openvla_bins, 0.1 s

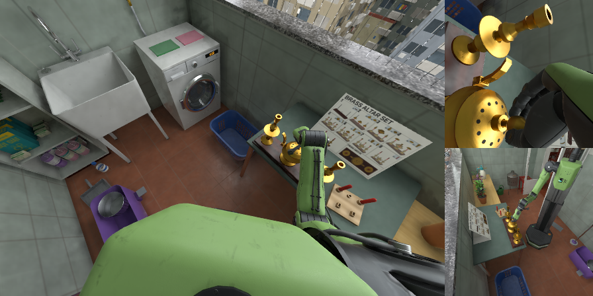R 388 -21 729, 50 45 75, -12 -82 57, 17, tips 16 29 124, 23 59 125, 6 62 125, -10 43 56. Base. Camera 888, 0 -48 -88

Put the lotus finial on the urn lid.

129 130 131 128 127 128 5 128 128 128 128 128 128 128 128 128 128 128 128 128 128 128
